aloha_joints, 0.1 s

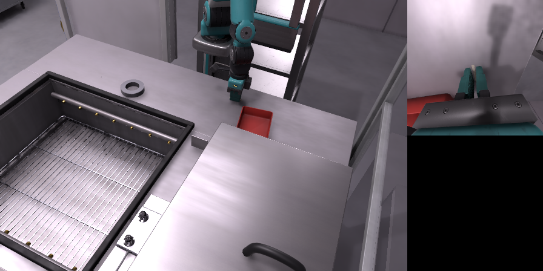R joints -37 27 134 0 19 121, 492 98 1032, 0 0 -100, -99 -12 0, 9. Torso joints 805. Camera 1456 380 1852, -64 -27 -72, -42 90 4
[-0.651, 0.469, 2.332, 0.004, 0.340, 2.104, 0.10, 0.805]

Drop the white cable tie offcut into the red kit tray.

[-0.651, 0.469, 2.332, 0.004, 0.341, 2.104, 0.00, 0.805]
